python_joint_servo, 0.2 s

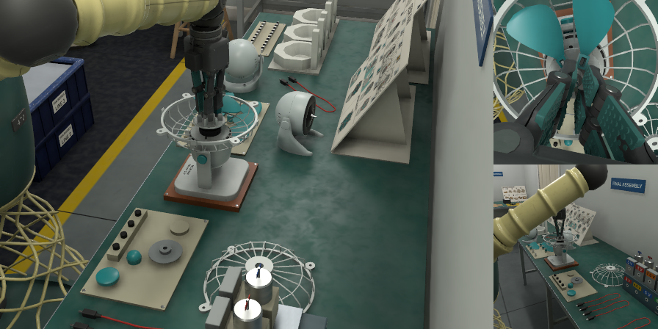R joints 125 21 68 111 119 73 22, 605 73 211, 0 0 -100, 84 -54 0, 10. Torso joints 531. Base. Camera 858 -1042 844, -13 81 -57, 99 15 -1
arm.servo_j([2.182, 0.367, 1.193, 1.936, 2.070, 1.271, 0.378])
arm.gripper.move(0.010)
torso.move(0.531)
base.move(0.000, 0.000, 0.000)

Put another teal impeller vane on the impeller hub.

arm.gripper.move(0.013)
